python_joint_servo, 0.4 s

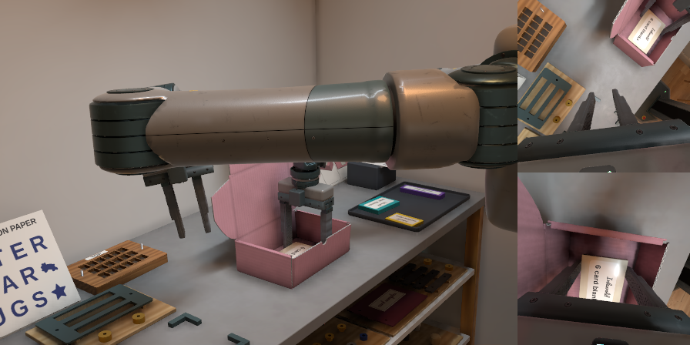R joints 76 23 -98 84 78 -75 149, 645 -102 18, 0 0 -100, -100 -8 0, 98. L joints 90 45 -96 94 97 -75 7, 649 235 182, 1 -21 -98, -66 -74 15, 40. Torso joints 820. Base. Camera -241 964 646, 66 -69 -30, -73 -69 -4
right.servo_j([1.324, 0.403, -1.710, 1.462, 1.360, -1.309, 2.596])
right.gripper.move(0.098)
left.servo_j([1.568, 0.787, -1.667, 1.642, 1.693, -1.306, 0.116])
left.gripper.move(0.040)
torso.move(0.820)
base.move(0.000, 0.000, 0.000)

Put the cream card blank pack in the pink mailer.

right.servo_j([1.324, 0.402, -1.709, 1.460, 1.360, -1.311, 2.594])
right.gripper.move(0.113)
